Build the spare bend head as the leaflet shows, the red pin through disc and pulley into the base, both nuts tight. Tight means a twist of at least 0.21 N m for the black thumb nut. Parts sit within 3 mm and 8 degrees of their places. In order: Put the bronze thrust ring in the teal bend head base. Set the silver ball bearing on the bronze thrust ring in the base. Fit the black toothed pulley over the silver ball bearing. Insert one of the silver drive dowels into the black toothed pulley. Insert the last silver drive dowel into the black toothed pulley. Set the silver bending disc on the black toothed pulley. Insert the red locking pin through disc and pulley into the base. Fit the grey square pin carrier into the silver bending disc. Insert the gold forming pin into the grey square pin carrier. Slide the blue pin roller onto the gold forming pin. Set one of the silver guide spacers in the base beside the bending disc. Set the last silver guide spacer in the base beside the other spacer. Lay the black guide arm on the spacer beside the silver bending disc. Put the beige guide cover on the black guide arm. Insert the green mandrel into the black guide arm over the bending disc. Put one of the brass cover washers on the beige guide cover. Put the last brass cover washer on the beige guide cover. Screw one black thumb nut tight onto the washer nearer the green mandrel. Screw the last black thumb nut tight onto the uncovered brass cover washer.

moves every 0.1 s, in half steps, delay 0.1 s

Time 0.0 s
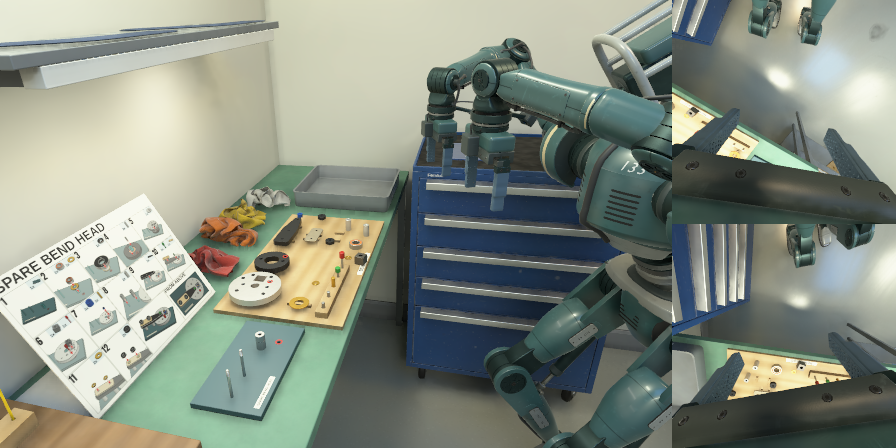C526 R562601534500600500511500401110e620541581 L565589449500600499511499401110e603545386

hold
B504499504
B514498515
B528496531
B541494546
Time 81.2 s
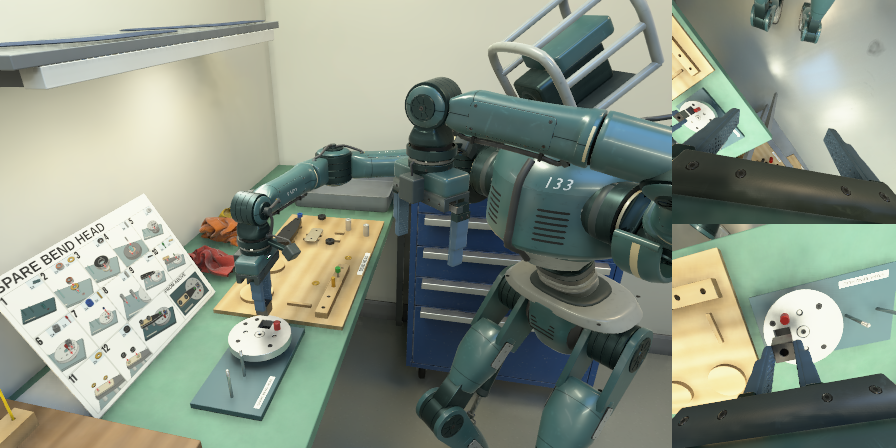C526 R454644449501600500472500404026e495590512 L529589402501600500550499414110e590545360

hold
hold
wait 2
R500502500
R500506500
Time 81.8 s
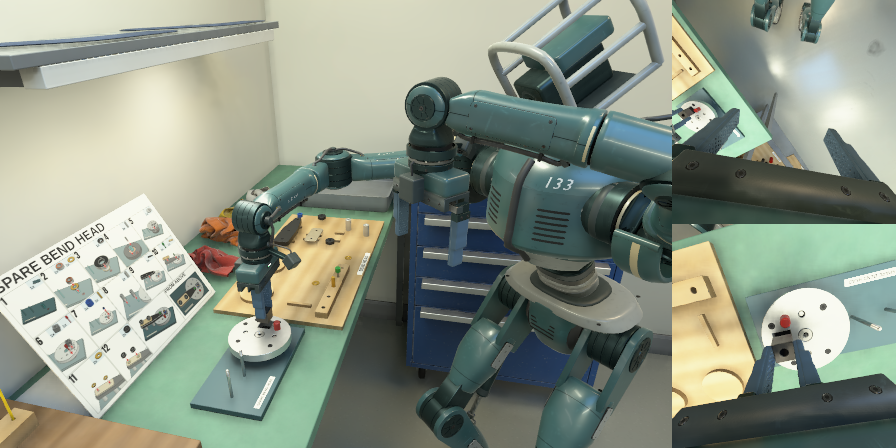C526 R453648449500600500472500404026e495592512 L529589402501600500550499414110e590545360

R500510500
R501510501
R501510501
R499508501
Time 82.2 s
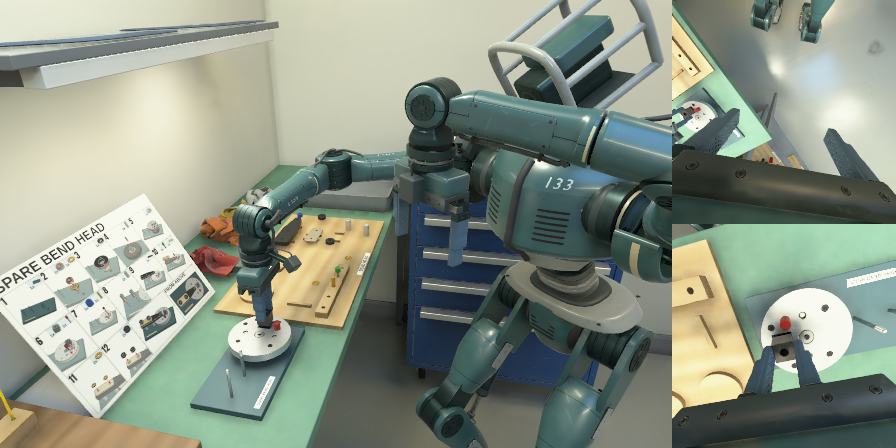C526 R454650449500600500472500404026e495593512 L529589402501600500550499414110e590545360

R500508500
R500506500
R500506500
R500504500
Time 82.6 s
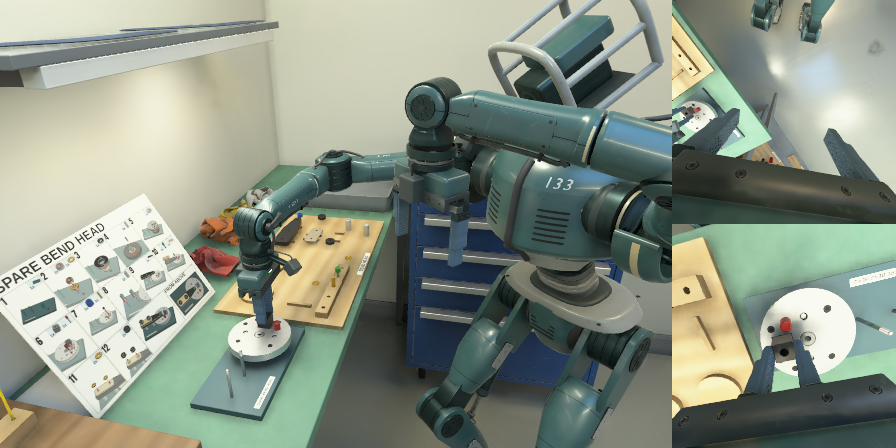C526 R453651449500600500472500404026e495593512 L529589402501600500550499414110e590545360

R500506500
R500508500
R500510500
R500510500
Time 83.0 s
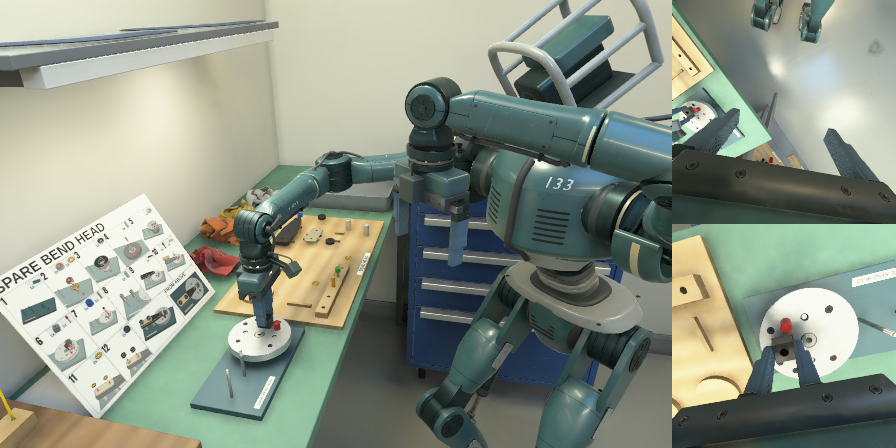C526 R453653449500600500472500404026e495594512 L529589402501600500550499414110e590545360

R500508500
R500508500
R500506500
R500506500
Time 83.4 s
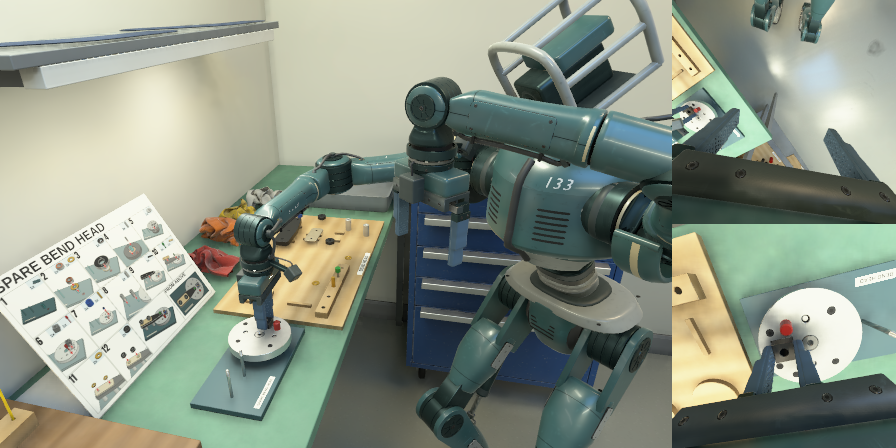C526 R453655449500600500472500404026e495595512 L529589402501600500550499414110e590545360

hold
R500504500
hold
hold
R500500500
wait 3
R500500500500500500510
R500500500500500500508
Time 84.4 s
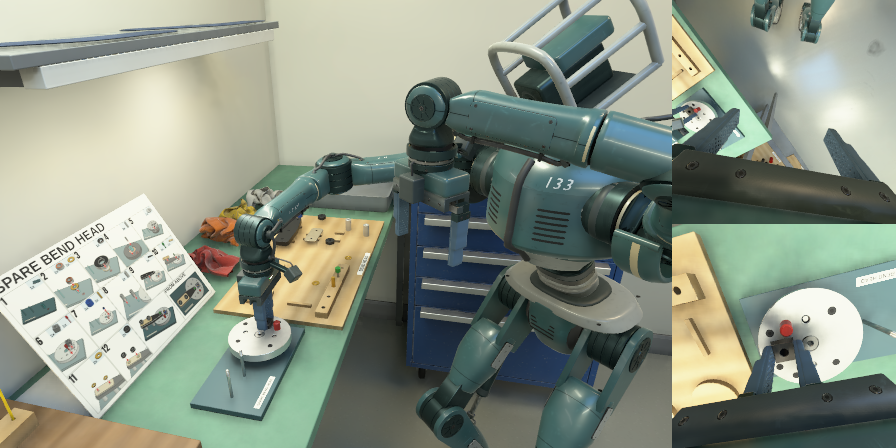C526 R453655449500600500472500404026e495595512 L529589402501600500550499414110e590545360

hold
hold
hold
hold
R500468500
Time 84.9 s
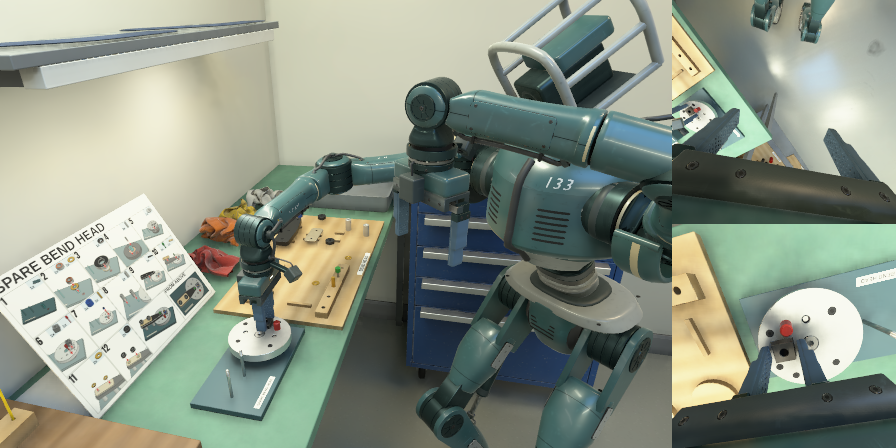C526 R453655449500600500472500404034e495595512 L529589402501600500550499414110e590545360

R501436501500500500492
R510410510
R522412526501504499500
R542444551501512499500
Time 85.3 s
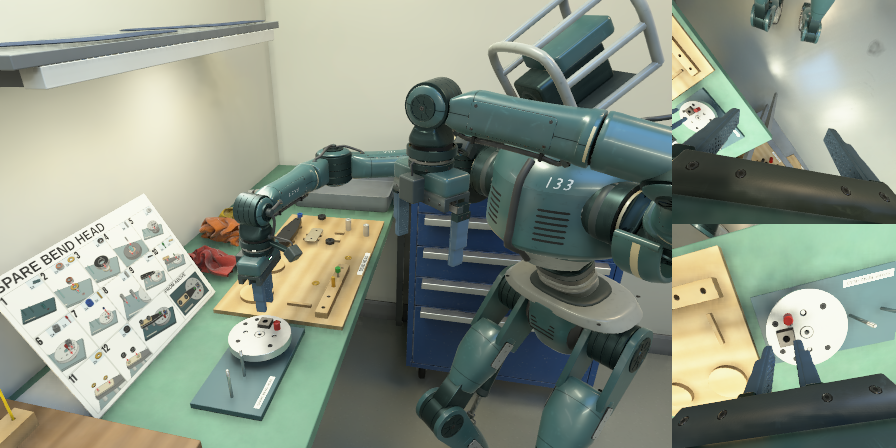C526 R455641451500600500472500404026e495590513 L529589402501600500550499414110e590545360

R563484573500520500500
R575512586500522500500
R577522587501522499500
R575526586501520499500
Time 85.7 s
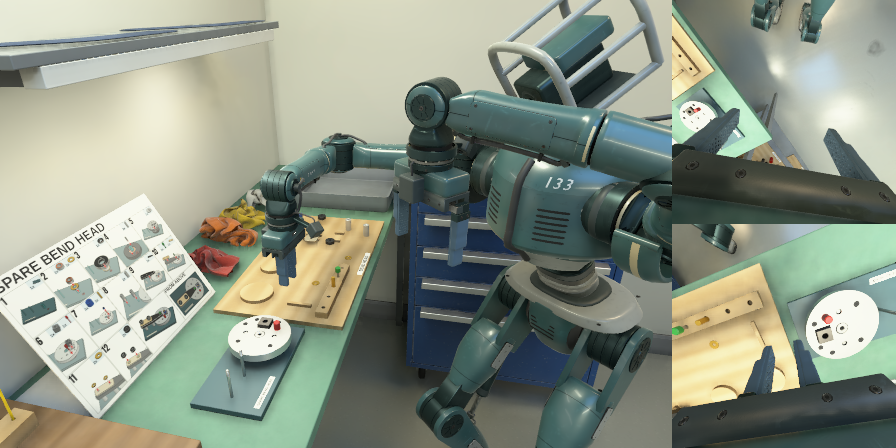C526 R468638465499600500459499409026e498588531 L529589402501600500550499414110e590545360

R575526586500520497500
R575524586500522497500
R574526581500520497500
R556536562501516499500
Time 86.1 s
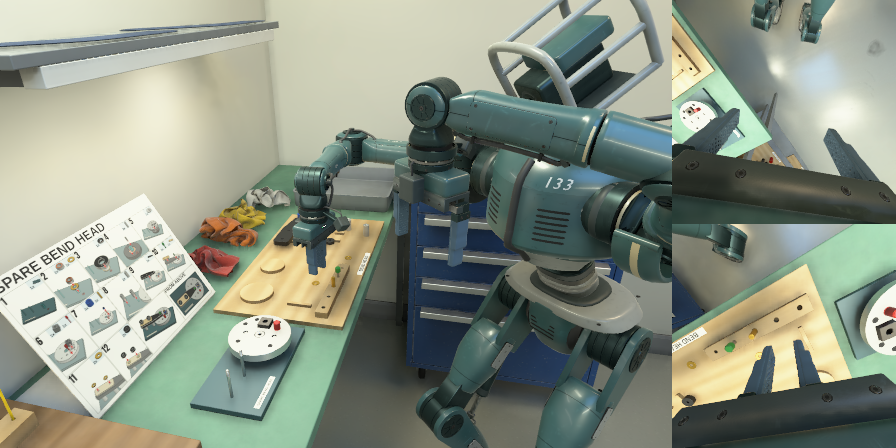C526 R483643483499600500446500416026e507590551 L529589402501600500550499414110e590545360

R538544541501510499500
R518532519
hold
hold
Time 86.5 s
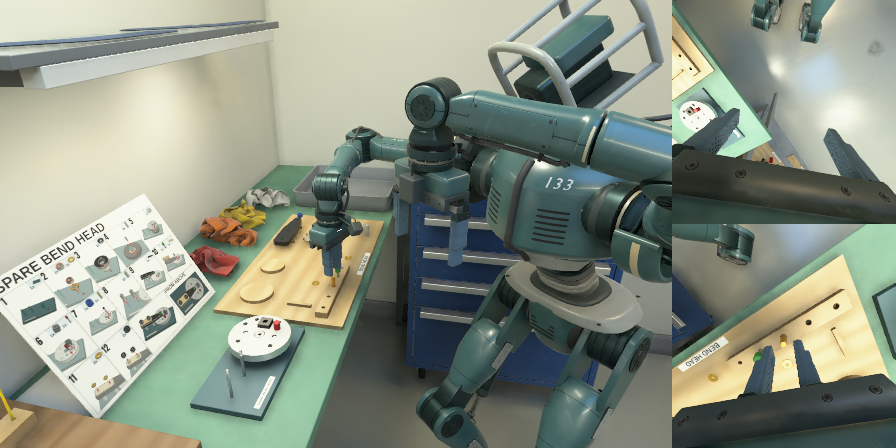C526 R490650490500600500441500419026e515592560 L529589402501600500550499414110e590545360

R500500500
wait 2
R500516500
R500530500
R501536501
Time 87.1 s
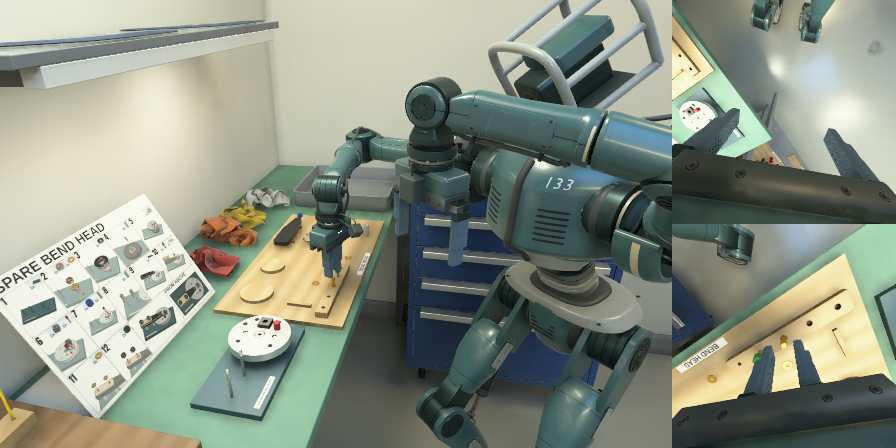C526 R490652490500600501441501419026e515592560 L529589402501600500550499414110e590545360

R501532501
R500518500
R500506500
hold
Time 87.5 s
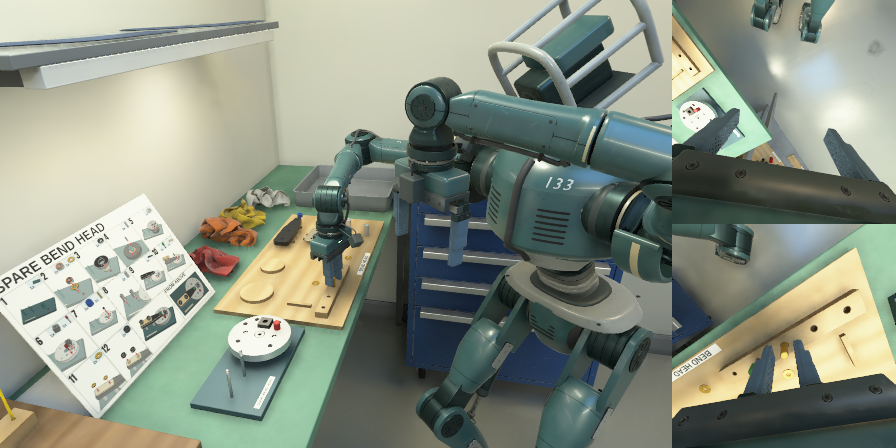C526 R490657490500600501441501419026e515594560 L529589402501600500550499414110e590545360

R500500500500502500474
hold
hold
hold
hold
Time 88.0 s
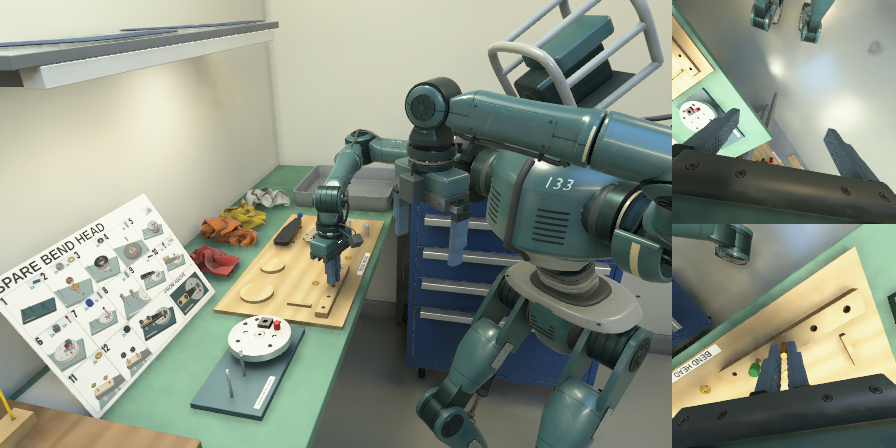C526 R490657490500600501441501419009e515594560 L529589402501600500550499414110e590545360

hold
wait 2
R500470500
R497442497e499482501
R485424484e486480485
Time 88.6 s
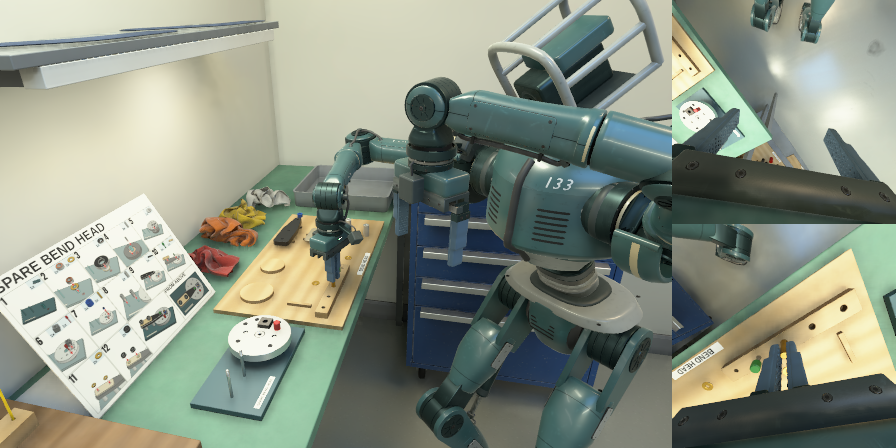C526 R490653490500600500441500419008e515593560 L529589402501600500550499414110e590545360

R468424467500502500500e470482468
R451444445e458488444
R438464429500504500500e450488426
R433478423500504500500
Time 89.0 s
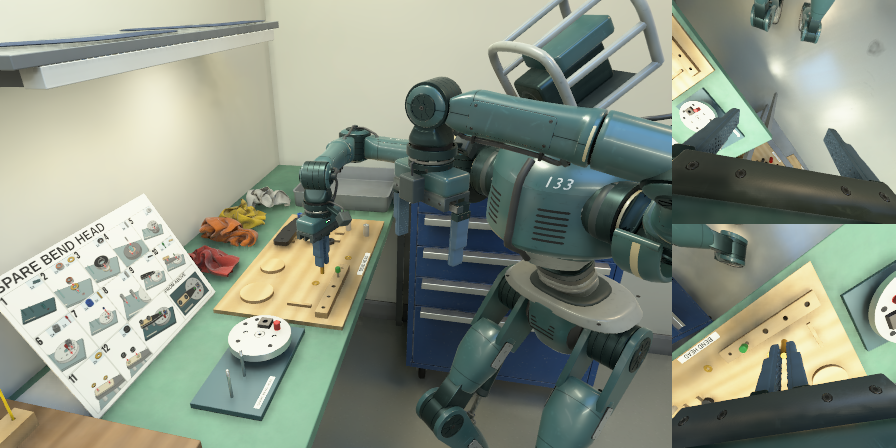C526 R483640482500600500440500420008e510589554 L529589402501600500550499414110e590545360

R433480423500506500500
R431482422
R430482423500504503500
R430484423500506503500
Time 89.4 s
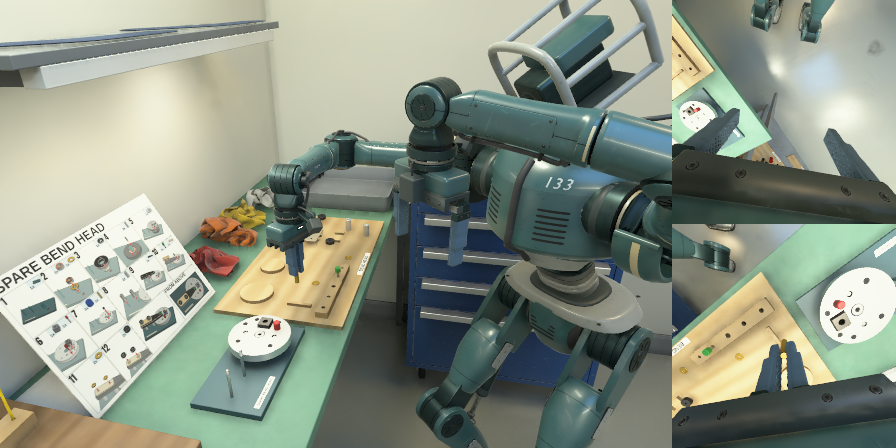C526 R468635466501600500437501422008e500588536 L529589402501600500550499414110e590545360

R433488426
R442508436499504501500
R455532449
R473550471
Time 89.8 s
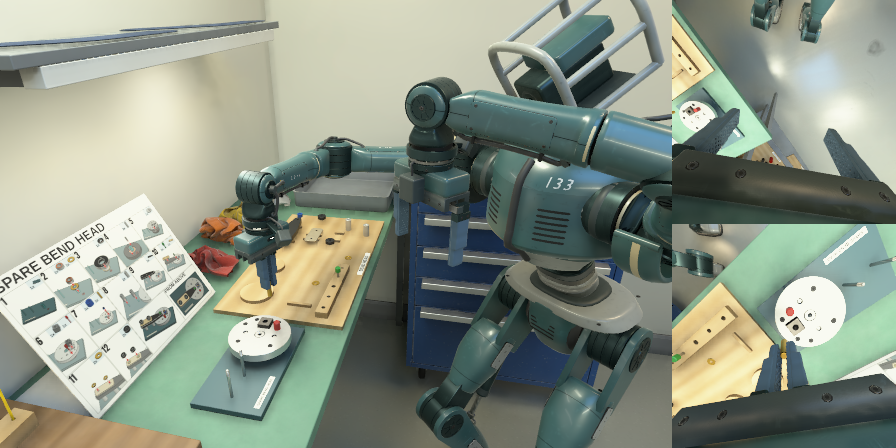C526 R456635452501600500434501424008e495587517 L529589402501600500550499414110e590545360

R489554488
R497538500
hold
hold
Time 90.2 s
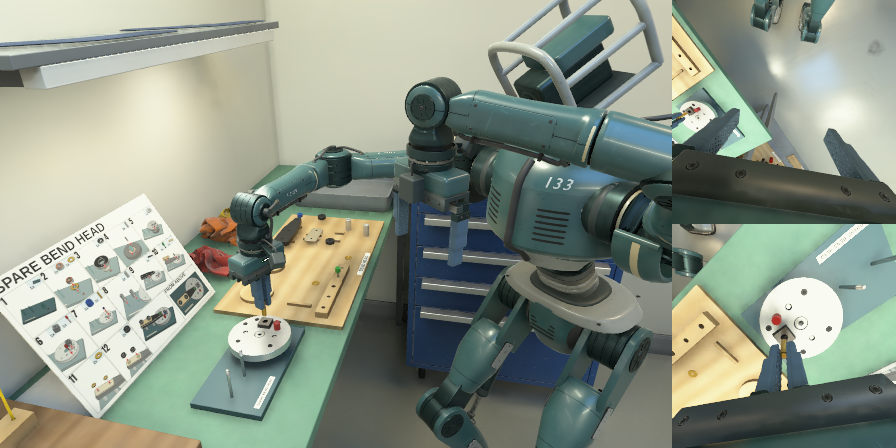C526 R453643449500600500435500424008e495591511 L529589402501600500550499414110e590545360

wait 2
R500502500
R500506500
R500512500
R500512500
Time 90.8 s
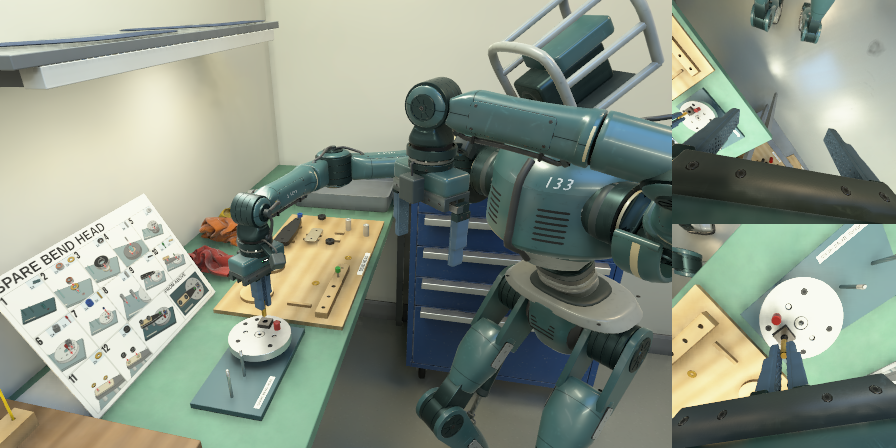C526 R453644449500600500434500424008e495591512 L529589402501600500550499414110e590545360

R500512500
R501510499
R501510499
R500506500
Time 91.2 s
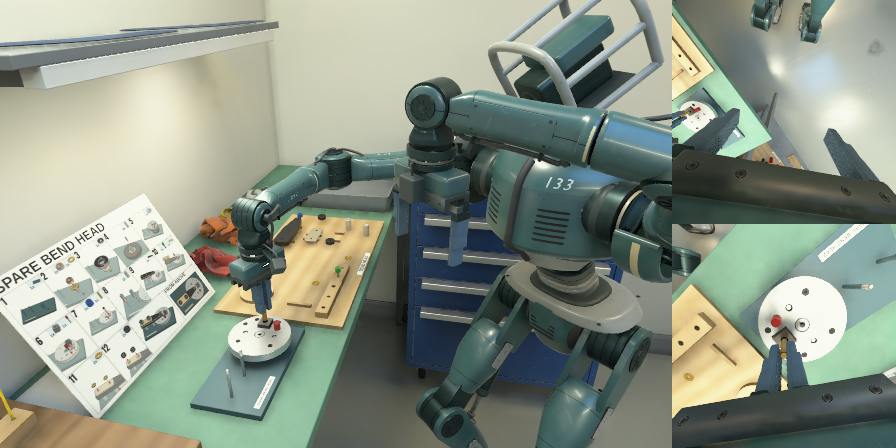C526 R453647449500600500434500424008e495592512 L529589402501600500550499414110e590545360

R500506500
R500506500
R500510500
R500510500
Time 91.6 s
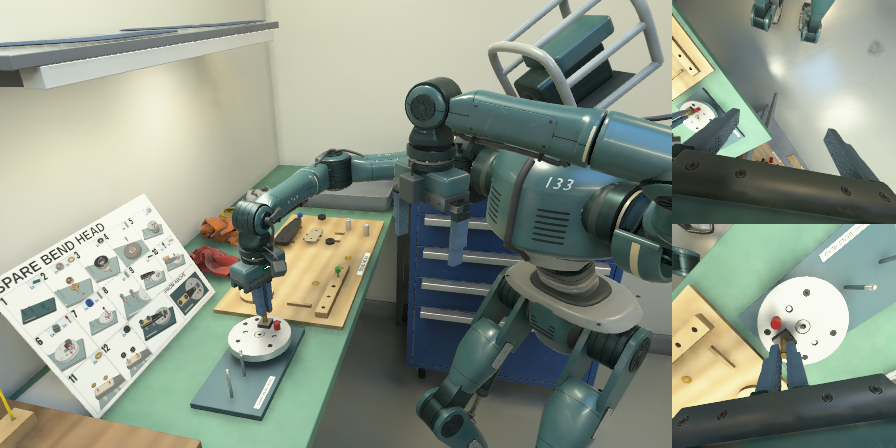C526 R454648449500600500434500424008e495593512 L529589402501600500550499414110e590545360

R500512500
R500512500
R500512500
R500510500
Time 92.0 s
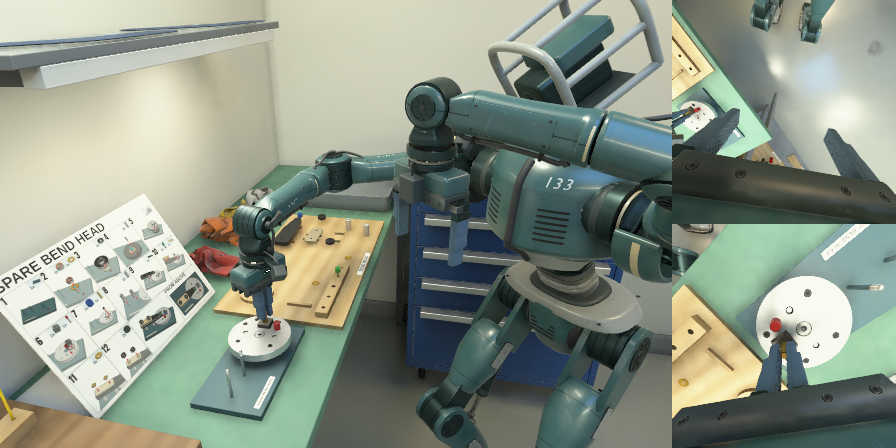C526 R454650449500600500434500424008e495594512 L529589402501600500550499414110e590545360

R500508500
R500506500
R500504500
R500504500
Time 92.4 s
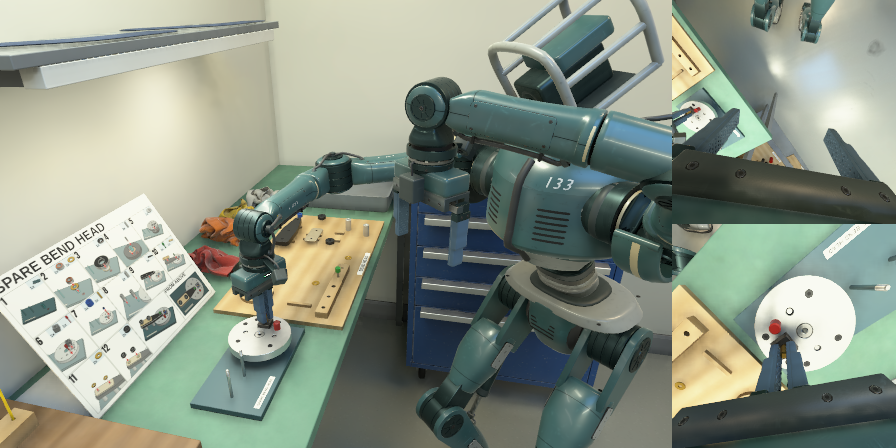C526 R454652449500600500434500424008e495595512 L529589402501600500550499414110e590545360

hold
hold
R500500500
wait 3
R500500500500500500510
hold
hold
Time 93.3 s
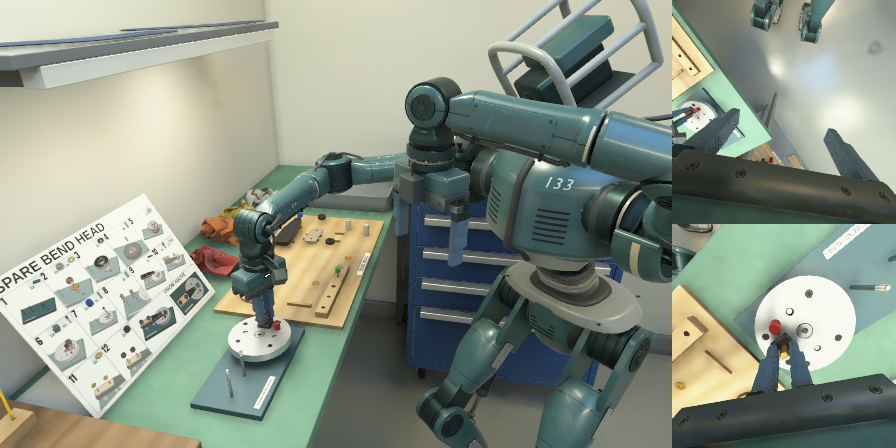C526 R454652449500600500434500424018e495595512 L529589402501600500550499414110e590545360

hold
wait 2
R500468500
R500436506500502500516
R500420533499504501500
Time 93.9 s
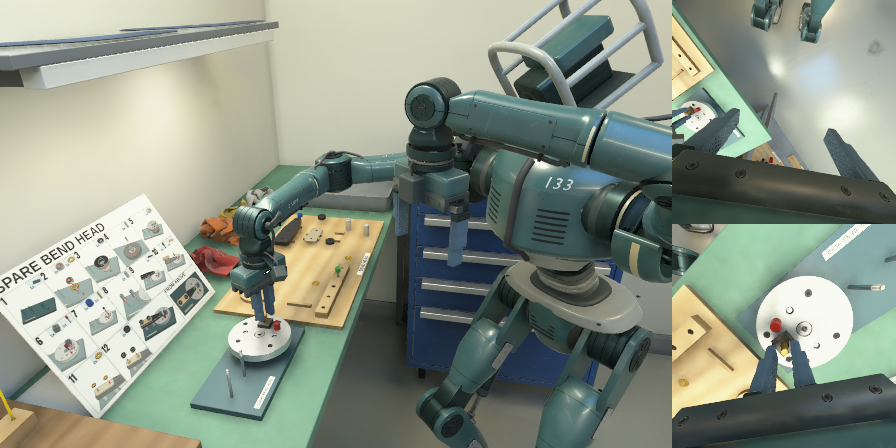C526 R453648449500600500434500424018e495594512 L529589402501600500550499414110e590545360

R502434564500506500500
R504464592500508500500
R507494606500510500500
R508512613500512500500
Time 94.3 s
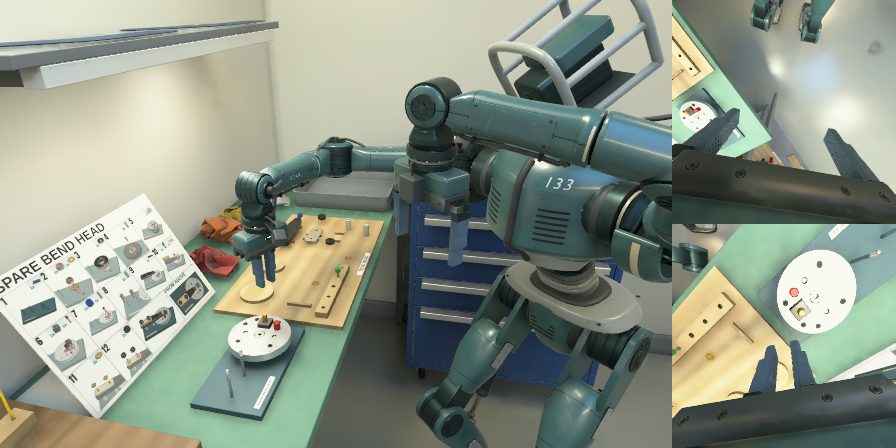C526 R454637464500600500431500428019e496589523 L529589402501600500550499414110e590545360

R507514615501512499500
R507514615501510499500
R507512615501510499500
R507514615500512500500
